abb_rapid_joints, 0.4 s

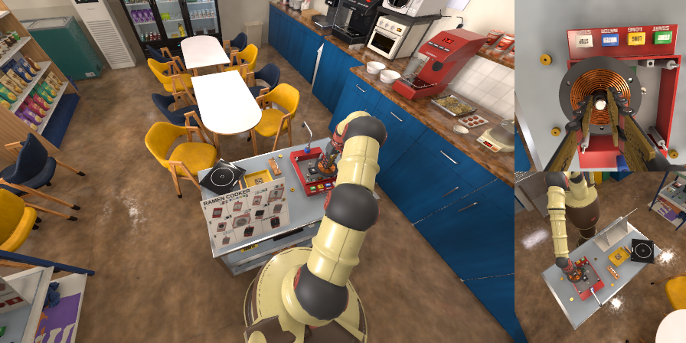R joints 41 47 22 62 0 49 -35, 582 -483 134, 0 -1 -100, 10 100 -1, 23. Torso joints 380. Base. Head -19 53. Camera 50 160 1014, 57 -19 -80, -33 -95 0
MoveAbsJ [41.1,46.8,22.3,62.0,-0.5,48.6,-35.3], vmax, fine, tool0;
g_MoveTo 23.5;
Set_torso [380.4];
Set_base [0.0,0.0,0.0];
Set_head [-19.0,52.9];

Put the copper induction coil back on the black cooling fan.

MoveAbsJ [36.3,49.3,21.4,59.4,0.0,49.3,-30.8], vmax, fine, tool0;
g_MoveTo 13.9;
Set_base [0.1,0.0,0.0];
